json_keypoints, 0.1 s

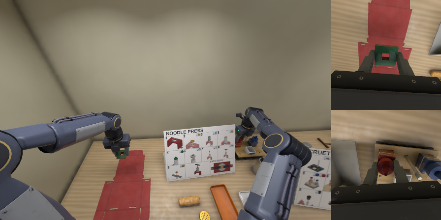R 581 -510 104, 0 0 -100, 24 -97 0, 33. L 421 218 199, 0 0 -100, 9 -100 0, 47. Base. Camera 61 -2 743, 80 -1 -60, -1 -100 0
{"right": {"points": [581.9, -510.1, 223.7, 574.9, -484.1, 103.8, 587.9, -535.6, 103.7]}, "left": {"points": [421.5, 218.7, 319.0, 424.4, 184.9, 199.1, 418.5, 252.0, 199.0]}, "base": [0.0, 0.0, 0.000]}

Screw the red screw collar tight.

{"right": {"points": [581.7, -510.3, 223.6, 573.3, -476.5, 103.8, 588.5, -543.0, 103.4]}, "left": {"points": [421.4, 218.7, 319.2, 423.9, 189.7, 199.3, 418.8, 247.1, 199.2]}}
